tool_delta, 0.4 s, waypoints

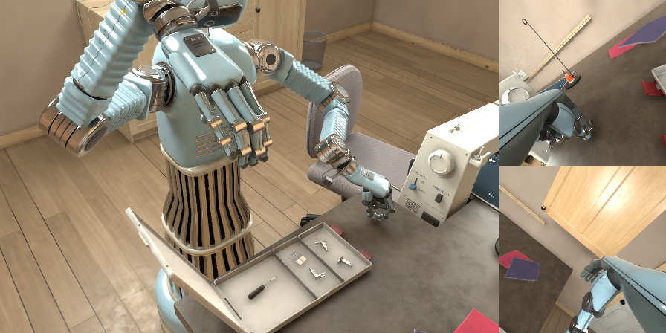R -28 345 539, 0 100 0, 61 0 -79, 108, tips 16 23 126, 25 155 127, 7 155 127, -11 156 122, -28 156 103. L 374 865 914, 0 100 0, -94 0 35, 0, tips 17 -75 127, 18 -96 127, 7 -71 77, -9 -62 62, -21 -61 54. Camera 891, 0 60 80, 100 0 0

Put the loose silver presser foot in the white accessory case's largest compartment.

R500500500 L538518443500500501501t500497499i500504499m500501496r499499498l500499498
